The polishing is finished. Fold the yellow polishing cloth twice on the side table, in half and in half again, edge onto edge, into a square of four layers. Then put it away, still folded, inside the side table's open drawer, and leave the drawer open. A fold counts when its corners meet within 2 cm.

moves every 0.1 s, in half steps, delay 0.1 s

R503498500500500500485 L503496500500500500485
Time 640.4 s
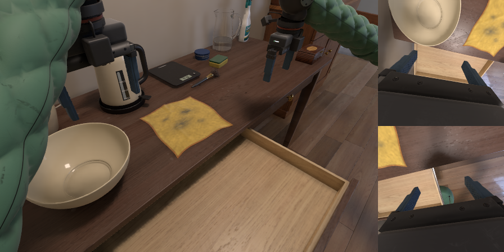C540 R567578406500600500572499569110e681573422 L460553329500600500572500569110e472549215

R493498495503500503500e490492501 L505498514501500501500e500494518
R479498489505502506474e488476505 L508502536503502503470e501480528
R463502482508502506500e480460507 L513510563504502504500e498464542
R448510474509502508485e467452508 L519522588507502505485e505450557
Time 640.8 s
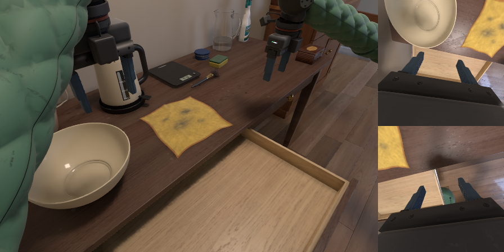C540 R563578404498600503573499568081e680570423 L460554335499600501573500569080e472547216

R439514471508504509500e463446506 L518534599507504505500e503464570
R439516471508504509485e457454503 L518542599507504505485e511494581
R441520473508502509500e451482496 L520548597507502505500
R442524471508502509485 L519552596505502506485
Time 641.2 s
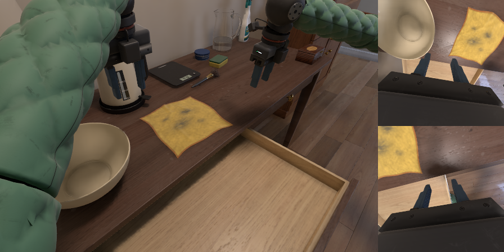C540 R550582398493599510574499567051e674559424 L464562355496600505574500567051e473539228

R441524470509502508500 L519556596507504507500
R442526471509502508500 L519558593508504506500
R442526471509502510500 L519556590507502505500
R443528473509504510500 L518558589507502505500
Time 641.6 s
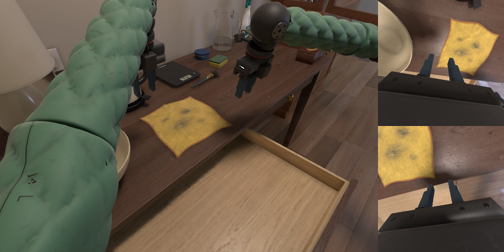C540 R537588392487598517575499566035e662560422 L467575376492599509576500566035e477544245

R443528473509504508500 L518558589507502505500e533526585
R443530473509502508500 L518558589505502506500e538522584
R443530473508502509500 L519560590507504507500
R446530473508502509500e450520477 L518562589508504506500
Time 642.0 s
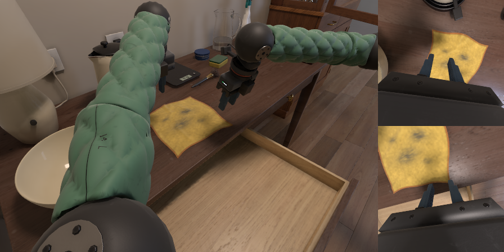C540 R524595386482596524577499564035e651564418 L470588396489599513577500564035e483548261

R445534471509502508500e446516476 L517562592507502505500
R445534474509502508500 L517556592507502505500
R452528476508502509500 L517546579505504506500
R466522482509502510500 L515534562505504506500
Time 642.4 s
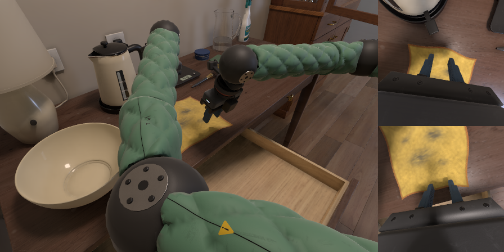C540 R512603381477593530578499562035e641567413 L473602416486598517578500563035e492554278

R482510489508502506500 L508518536507502505500
L508506515
R499496496 L500498500
hold
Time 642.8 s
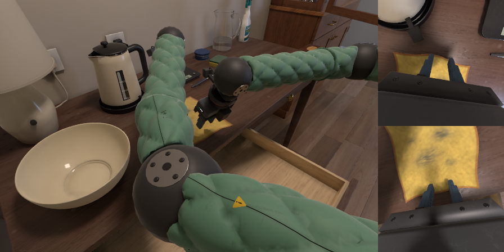C540 R508606379475591534579499561035e637569411 L474606422484597520579500561035e497556285

hold
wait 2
R501494499 L503494497
hold
L502494496
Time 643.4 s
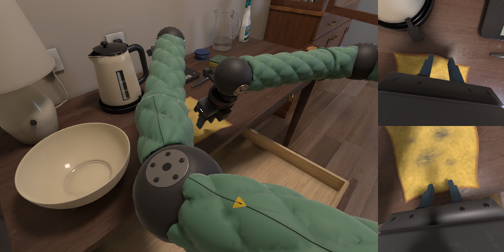C540 R508605379475591534579499561035e637569411 L474606423484597520579500561035e497556285

hold
L501496499
R500504494 L500502497
R494528484 L492526485500498500500
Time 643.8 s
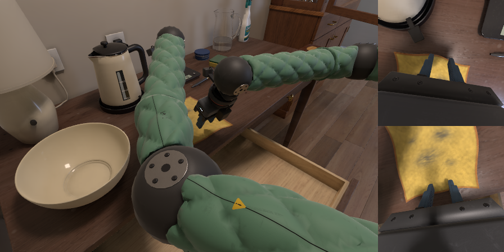C540 R508605379475591534579499561035e637569411 L474605422484597520579500561035e497556284

R487548477 L484548476e503524497
R490544482500498500500 L488544484e507520502
R498526494 L498526494e513518512
R503512500 L504514499e516518518
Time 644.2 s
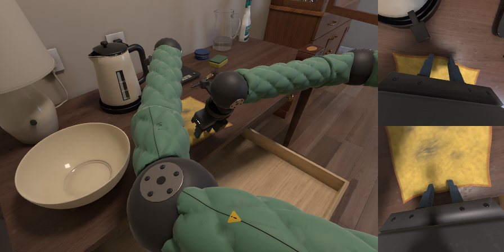C540 R506614376475591534579499562035e635573408 L472613419484597520578500562035e495559282

R503506500 L504504499
L504502499
R501506499500500500491 L503502500500500500491
hold
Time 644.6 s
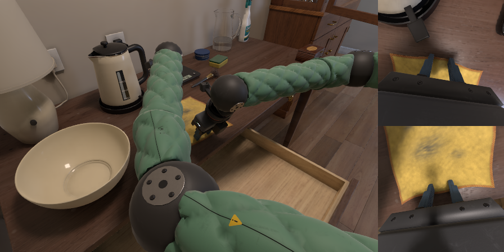C540 R506615376474590534578500562035e635574408 L472615419484597520578500562035e495560282

hold
hold
R501506499499500499490 L501502499500500500491
hold
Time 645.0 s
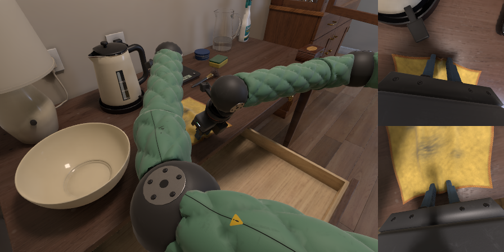C540 R506615375474590534578500562027e635574408 L472615419484597520578500562027e496560282

hold
hold
R501506499500500500493 L501502499500500500491
hold
